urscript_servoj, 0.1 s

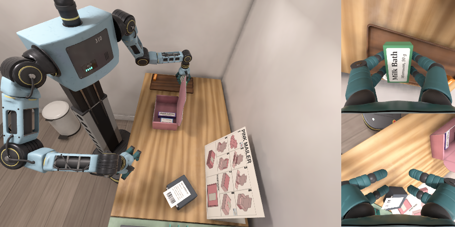R joints 14 43 -28 103 67 -83 -62, 423 -184 184, -1 43 -90, -1 90 43, 36, tips 19 -26 111, 19 26 111, -19 26 110, -19 -26 111. L joints -5 22 42 80 19 -90 0, 287 571 83, 0 1 -100, -73 -68 -1, 44, tips 19 30 131, 19 -30 131, -19 -30 131, -19 30 131. Torso joints 887. Base. Camera 689 -361 950, -28 54 -79, 85 53 6
servoj([0.2523, 0.7452, -0.4810, 1.7996, 1.1745, -1.4403, -1.0815]) # right
rq_move(172) # right
set_thumb([0.019, -0.026, 0.111]) # right
set_index([0.019, 0.026, 0.111]) # right
set_middle([-0.019, 0.026, 0.110]) # right
set_ring([-0.019, -0.026, 0.111]) # right
servoj([-0.0914, 0.3758, 0.7412, 1.3944, 0.3374, -1.5749, -0.0013]) # left
rq_move(154) # left
set_thumb([0.019, 0.030, 0.131]) # left
set_index([0.019, -0.030, 0.131]) # left
set_middle([-0.019, -0.030, 0.131]) # left
set_ring([-0.019, 0.030, 0.131]) # left
set_torso([0.887])
set_base([0.000, 0.000, 0.0000])

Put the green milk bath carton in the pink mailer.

servoj([0.2507, 0.7464, -0.4800, 1.8011, 1.1747, -1.4393, -1.0816]) # right
set_thumb([0.019, -0.027, 0.110]) # right
set_index([0.019, 0.026, 0.110]) # right
set_middle([-0.019, 0.025, 0.110]) # right
set_ring([-0.019, -0.027, 0.110]) # right
servoj([-0.2843, 0.2395, 0.7834, 1.7602, 0.3738, -1.7092, -0.0081]) # left
rq_move(188) # left
set_thumb([0.019, 0.014, 0.127]) # left
set_index([0.019, -0.005, 0.124]) # left
set_middle([-0.019, -0.004, 0.124]) # left
set_ring([-0.019, 0.005, 0.123]) # left
set_base([0.000, 0.000, -0.0004])
